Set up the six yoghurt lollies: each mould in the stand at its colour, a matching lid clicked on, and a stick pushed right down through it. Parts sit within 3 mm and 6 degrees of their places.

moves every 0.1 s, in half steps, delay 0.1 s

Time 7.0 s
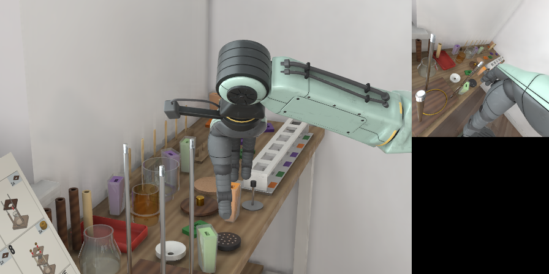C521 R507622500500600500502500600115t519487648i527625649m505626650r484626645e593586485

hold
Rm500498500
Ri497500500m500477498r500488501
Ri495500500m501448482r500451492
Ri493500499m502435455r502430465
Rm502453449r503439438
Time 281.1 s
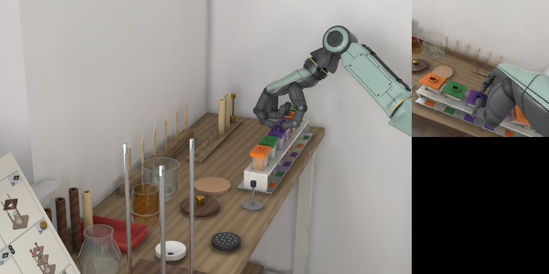C521 R544649649488595471409501541008t522537628i524576630m508552589r486548579e630631598

R495472504
R495478504504500499500
R494484502508500498500
R492486500512498499500
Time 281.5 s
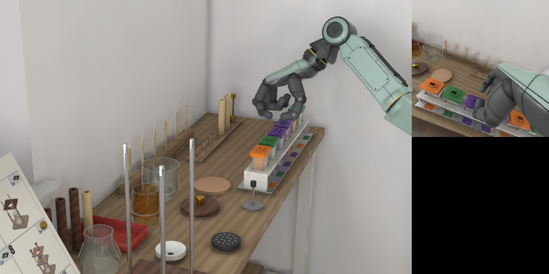C521 R543644649489596474409501541008t522537628i524576630m508552589r486548579e628631600

R490484503518496497500
R487480506524496495500
R483478505526496497500
R483480505524496497500
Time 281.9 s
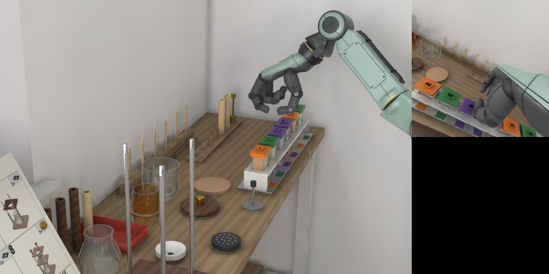C521 R541641651492599488408497539008t522537628i524576630m508552589r486548579e627631600

R485482506520498498500
R489486505516498499500
R495492504510498499500
R496496501
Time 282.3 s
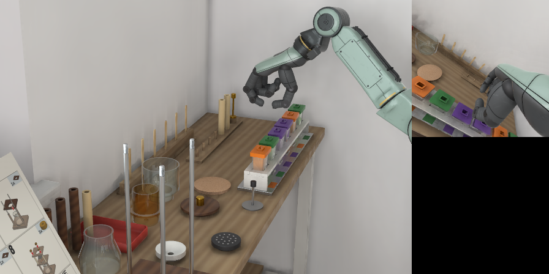C521 R538637653493600502407493536008t522537628i524576630m508552589r486548579e625631600

R498498501502500499500
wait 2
Ri500500501
Rt500497505i498505507
Rt500483516i496520517
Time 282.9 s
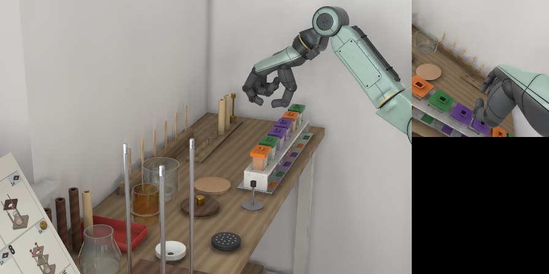C521 R538637653494600503407493536008t522537629i524576631m508552589r486548579e625631600

Rt502464520i496538518
Rt498459514i498538510
Rt498467504i500528501
Rt497483498
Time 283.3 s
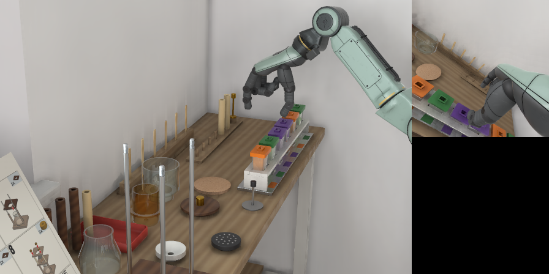C521 R538637653494600503407493536067t522498650i519617650m508552589r486548579e625631600

hold
hold
hold
hold
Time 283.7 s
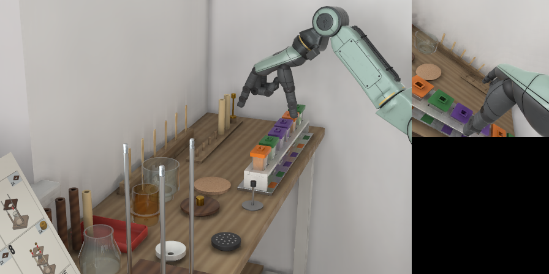C521 R538637653494600503407493536082t520488648i520625648m508552589r486548579e625631600

Rt500499500
hold
hold
hold
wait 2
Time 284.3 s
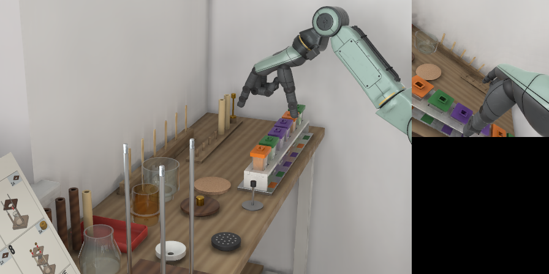C521 R538637653494600503407493536083t520487647i520625648m508552589r486548579e625631600

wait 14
R493500506t500507501i500492501
R487500512501500502500t500511501i500489501
R478502519t500513501i500487501
R473502522501498504500t500511500i500489500
R470500525501498504500t500511500i500489500
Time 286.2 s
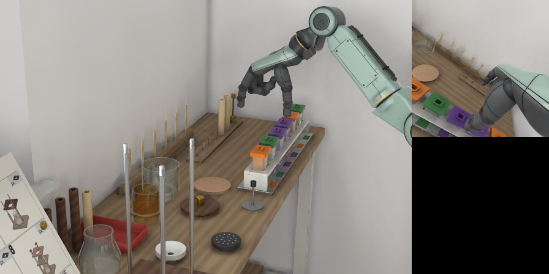C521 R535637655493600503407492536067t520497649i520614650m508552589r486548579e623631602

R466498526501500504500t500511500i500489500
R466498526502500506500t500511500i500489500
R466500526502500506500t500511500i500489500
R466500526504500505500t500510500i500489500
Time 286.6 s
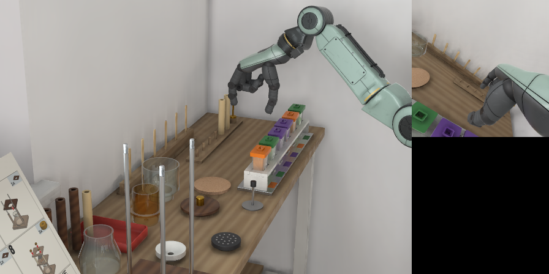C521 R527637661490599504407489535046t520511649i520600650m508552589r486548579e618629606

R466498526t500510500i500489500
R466498526501500504500t499509500i500489500
R467500528502500506500t500510500i501489500
R468498528502500506500t500509500i501489500
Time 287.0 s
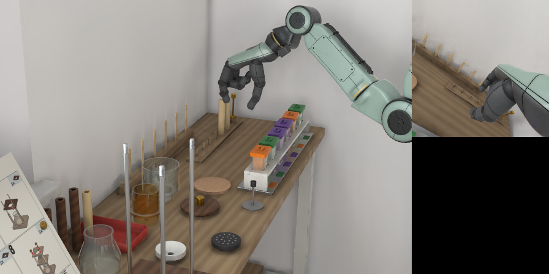C521 R518637668487599505407486535025t519524649i520584650m508552589r486548579e612627612

R468498526502500506500t500510500i501489500
R466498526t500510500i500496500
R466500526503500503500t500510500i501496500
R466500526504498505500t500501499
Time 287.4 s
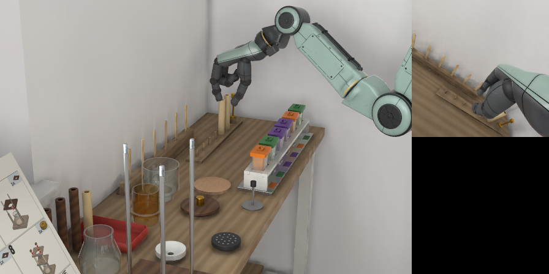C521 R510637674484598506408483534008t520536649i521574650m508552589r486548579e606625616

R468500526502500506500t500504498i501492498m500500498r500501498
R468500526502500506500t500502500i500499500m500500501r500501500
R466502526504500507500t500503500i500499500m499500500
R464504525t500506499i500497499m500500498r500500498
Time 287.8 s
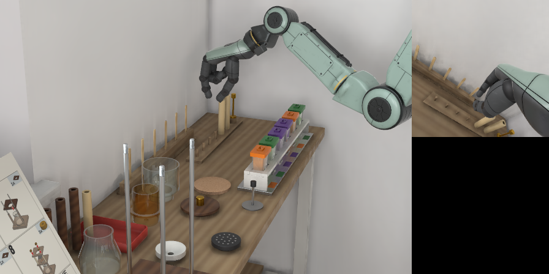C521 R503637680480598507408479533002t520540648i522570649m508552589r486549579e602623620

R462506521501500502500t500499501i500501501m500500501r500499501
R462508519t500500501i500501500m500500501
R463510517t500504499i500497499m500500499r500500499
R465512516t500499500i500502500m500500501r500500501
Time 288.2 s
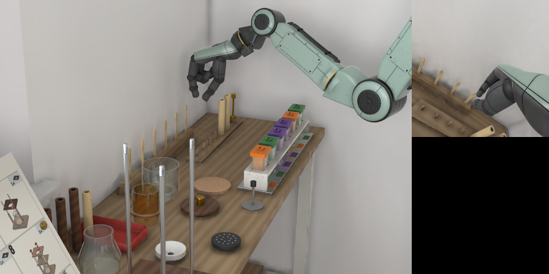C521 R495638684479597507408478533001t520541649i522570650m508552589r486548579e598620623

R468512513t500499500m500500501
R476510509
R483506507
hold
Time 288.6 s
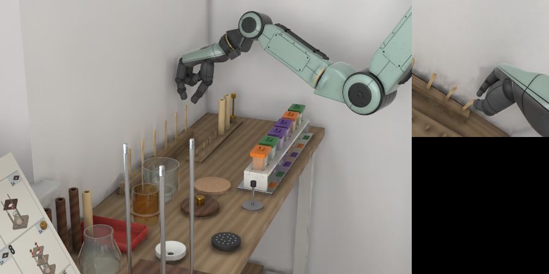C521 R488641687479597508408478533001t520542648i522571650m508552590r486548580e593617626

hold
R499500498
hold
R500500500
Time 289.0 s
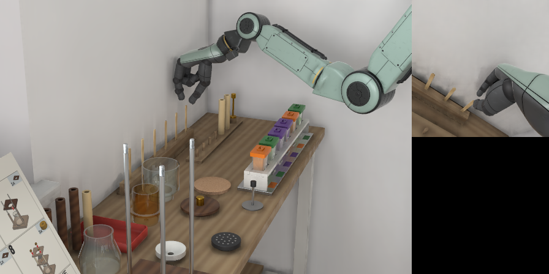C521 R487641688479597508409477533002t520541648i522572650m508552590r486548580e593617626

hold
hold
R500504500
R500510500
R500512500
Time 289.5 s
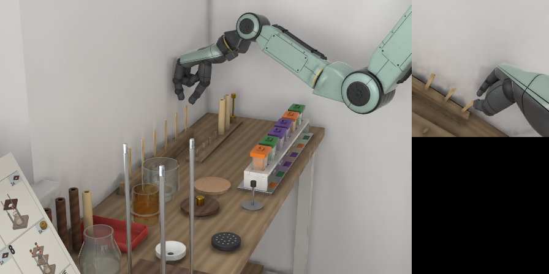C521 R487642688479597508409477533002t520541648i522572650m508552590r486548580e593617626

R501510502
R502510499
R502510499
R500510500
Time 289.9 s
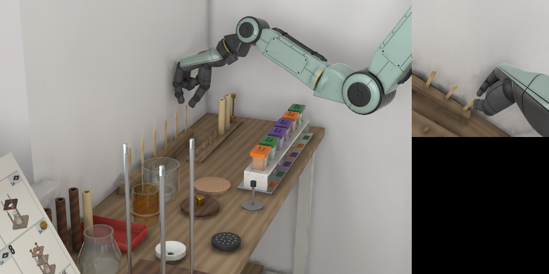C521 R487644688479597508409477533002t520541648i522572650m508552590r486548580e593617626

R500512500
R500512500
R500510500
R500510500
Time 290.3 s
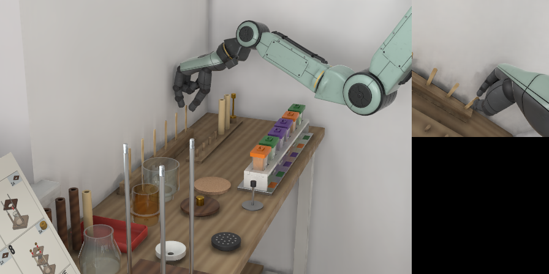C521 R487647688479597508409477533002t520541648i522572650m508552590r486548580e594618626

R502510499
R500506500
R500502500
hold
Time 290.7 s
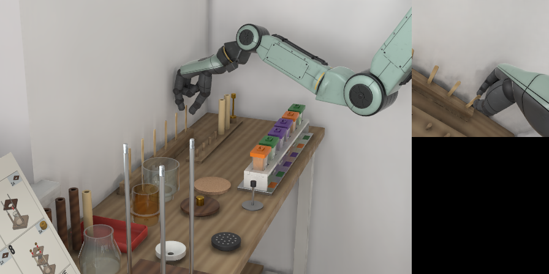C521 R487649688479597508409477533002t520541648i522572650m508552590r486548580e594618625

hold
Rt500503500i500499500
Rt500504500i500497500
Rt500504500
Rt500504500i500497500
Rt500504500i500497500
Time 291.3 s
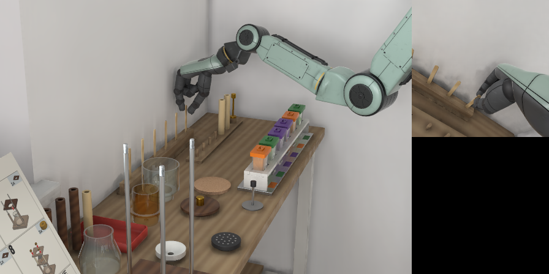C521 R487649688479597508409477533000t520545648i522569650m508552590r486548580e594618625

Rt500504500i500497500
Rt499504500i500497500
Rt500500499i500500499
Rt501503499i501496499m500500498r500500498
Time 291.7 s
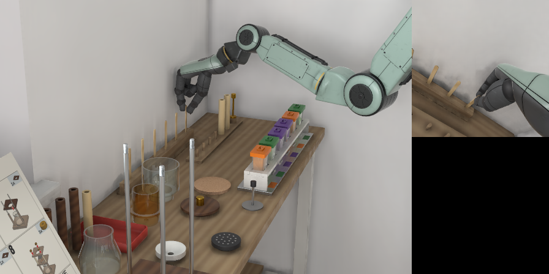C521 R487649688478597508409477533000t519548649i522567650m508552590r486548580e594618625

Rt501506498i501493498m500499496r500500496
hold
Rt501507498m500500496r500500496
Ri501494498m500500496r500500497
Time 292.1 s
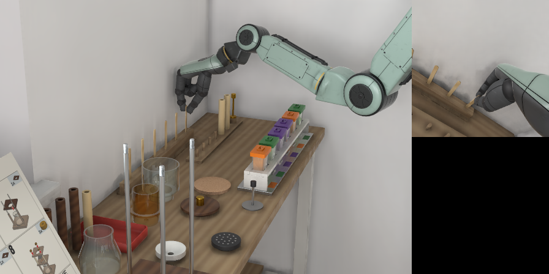C521 R487649688479597508409477533000t520549648i522566650m508552586r486548576e594618625

Rm500500496r500500497
Rm500500496r500501497
hold
Rm500500496r500501497
hold
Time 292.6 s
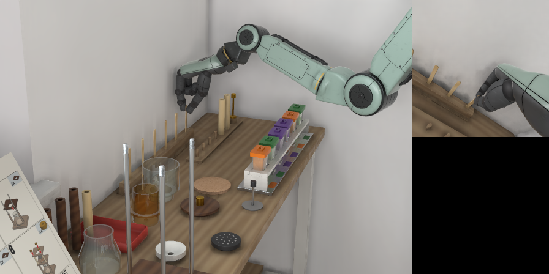C521 R487649688479597508409477533000t520549648i522566650m508552581r486549572e594618625

Rm500500497r500501497
hold
Rm500501498r500501498
R500498500
R500492500m500502499r500502499
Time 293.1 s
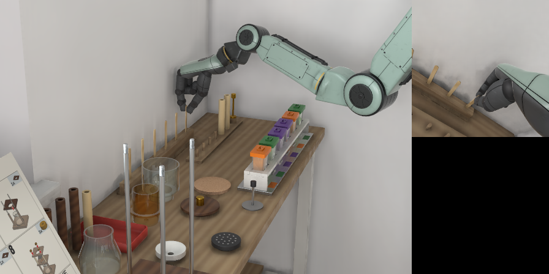C521 R487649688479597508409477533000t520549648i522566650m508552577r486550569e594618625

R500488500
R500488500
R500490500
R500490500
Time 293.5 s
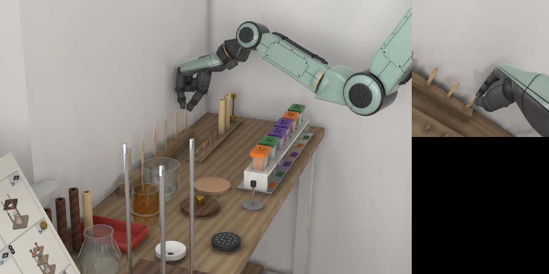C521 R487646688478597508409477533000t520549648i522566650m508554576r486552568e594617626

R500490500
R500490500
R500490500
R500490500
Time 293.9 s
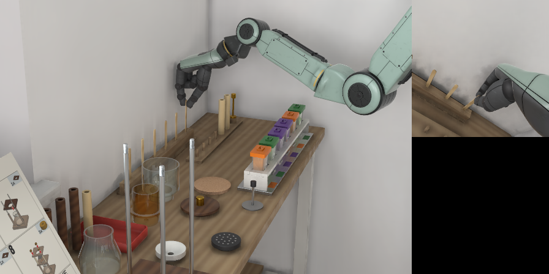C521 R487644688478597508409477533000t520549648i522566650m508554576r486552568e593617626

R502490499
R502490499
R500490500
R500490500
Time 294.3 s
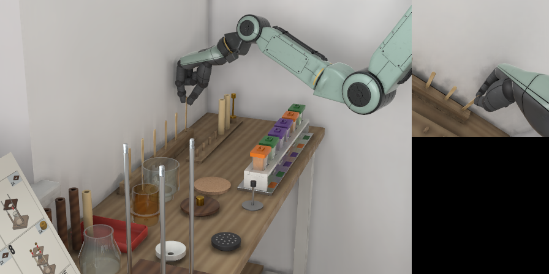C521 R487642688479597508409477533000t520549648i522566650m508554576r486552568e593617626

R500490500
R500490500
R500490500
R500490500
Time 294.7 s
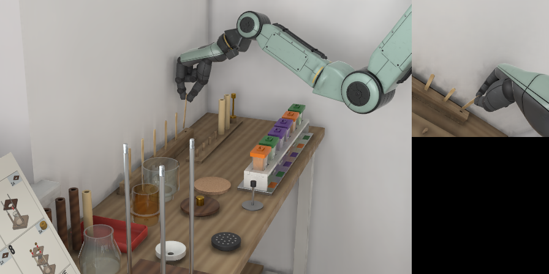C521 R487640688478597508409477533000t520549648i522566650m508554576r486552568e592617626

R500492500
hold
R500498500
hold
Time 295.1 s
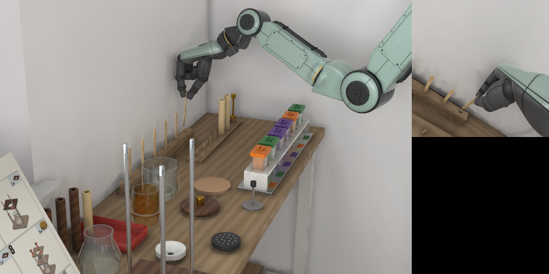C521 R487639688479597508409477533000t520549648i522566650m508554576r486552568e592616627

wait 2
R502492499
R506482498
R512470497
R517462495502502499500
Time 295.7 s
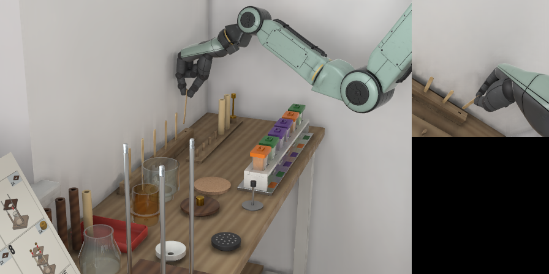C521 R488637687478597508409477533000t520549648i522566650m508554576r486552568e592616627

R524454495501504498500
R531452493501506496500
R538454495500508494500
R543462498501510489500
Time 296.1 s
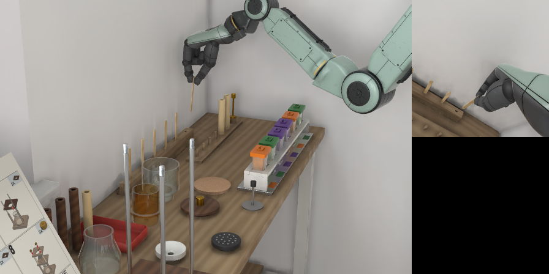C521 R494626686480598510410478536000t520549648i522566650m508554576r486552568e593617626

R548470501501510489500
R552476502500508492500
R560484506500506494500
R567492508
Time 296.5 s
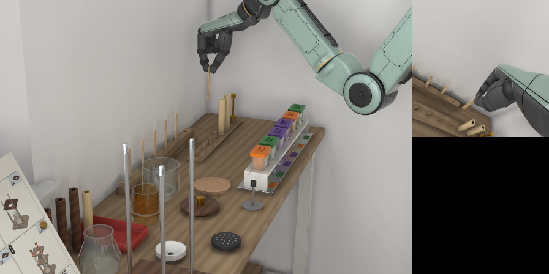C521 R505619687487598512411483542000t520549648i522566650m508554576r486552568e596618626

R569496509
R567500510
R568502512
R568502514
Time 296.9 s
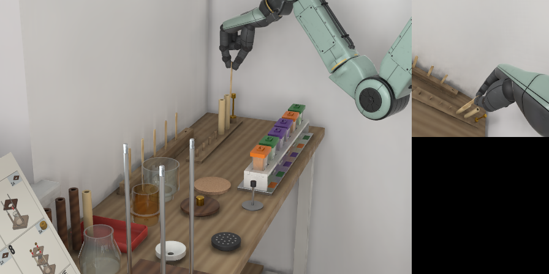C521 R519618688487598513411483543000t520549648i522566650m508554576r486552568e602621626

R568500512
R568500512
R568500512
R568502512
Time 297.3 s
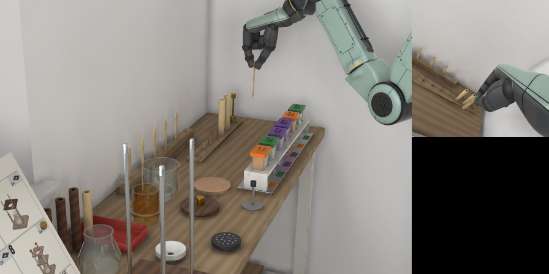C521 R534618691487598513411483543000t520549648i522566650m508554576r486552568e609623625

R568502512
R568502512
R565504510
R560506508
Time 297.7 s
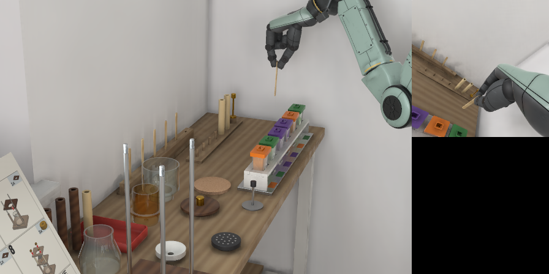C521 R549619694487598513411483543000t520549648i522566650m508554576r486552568e616625624

R549512505
R537514500
R524514497
R514514498
